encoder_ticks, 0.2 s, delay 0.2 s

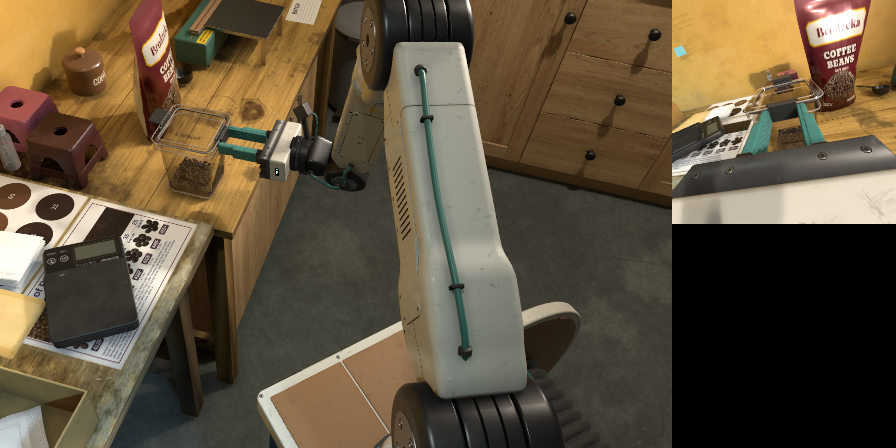R joints 114 60 97 109 80 -159, 155 -734 806, 71 -70 -4, -70 -71 0, 37. Camera 507 71 1583, -40 -52 -75, -85 52 9
3339,2733,3155,3287,2954,243,37

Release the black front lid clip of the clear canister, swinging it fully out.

3339,2700,3166,3248,2886,274,27
